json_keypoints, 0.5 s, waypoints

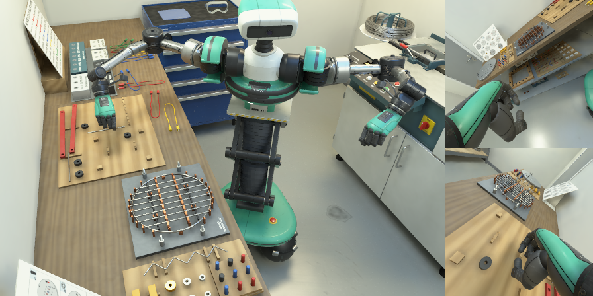R 349 -556 87, 0 3 -100, 84 54 1, 4, tips 18 33 106, 18 61 108, 6 43 74, -10 40 66, -21 39 59. L 370 421 195, 1 0 -100, -68 73 -1, 5, tips 18 -32 106, 18 -61 108, 6 -44 74, -10 -41 66, -22 -39 59. Base. Camera 1446 130 965, -76 -16 -63, -22 98 1
{"right": {"points": [349.4, -559.1, 206.9, 339.0, -562.0, 86.8, 358.9, -549.2, 87.1], "thumb": [17.7, 33.5, 106.0], "index": [18.0, 61.1, 107.8], "middle": [6.3, 43.3, 74.1], "ring": [-9.8, 40.2, 65.9], "little": [-21.3, 38.5, 59.4]}, "left": {"points": [369.3, 421.1, 314.8, 361.8, 429.7, 194.7, 378.8, 411.3, 195.0], "thumb": [17.8, -32.4, 106.0], "index": [18.2, -61.4, 108.3], "middle": [6.4, -43.6, 74.0], "ring": [-9.5, -40.5, 65.6], "little": [-21.5, -39.4, 59.2]}, "base": [0.0, 0.0, 0.000]}

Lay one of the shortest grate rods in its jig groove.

{"right": {"points": [298.2, -623.8, 167.7, 286.3, -626.0, 47.8, 306.1, -613.2, 47.9], "thumb": [17.8, 33.4, 106.0], "index": [17.9, 60.9, 107.7], "middle": [6.2, 43.4, 73.7], "ring": [-9.8, 40.2, 65.0], "little": [-20.8, 38.7, 58.9]}, "left": {"points": [369.8, 420.9, 314.8, 362.0, 429.8, 194.7, 379.4, 411.1, 195.0], "thumb": [17.9, -31.7, 106.5], "index": [18.2, -60.6, 108.3], "middle": [6.4, -43.5, 74.1], "ring": [-9.6, -40.2, 65.3], "little": [-21.1, -39.7, 58.4]}}
